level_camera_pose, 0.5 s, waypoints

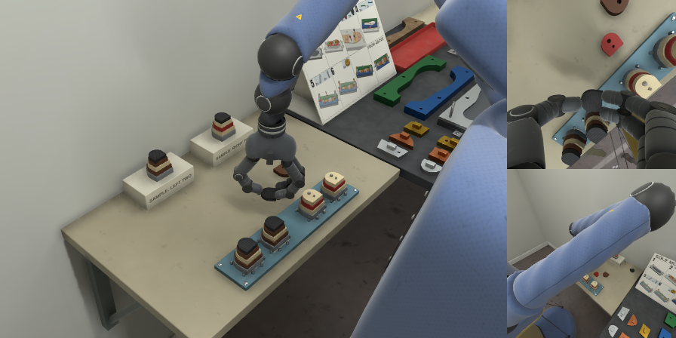R 45 882 1004, -1 100 0, 100 1 -7, 28, tips 0 -26 159, 15 25 160, -15 24 160. Base. Camera 967, 1 63 78, 100 -1 0
R511720501499600500600501493028t500500500i500500500m500500500 B500500500

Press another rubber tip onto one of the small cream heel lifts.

R536721506501600499577499436014t500508497i500494498m500494498
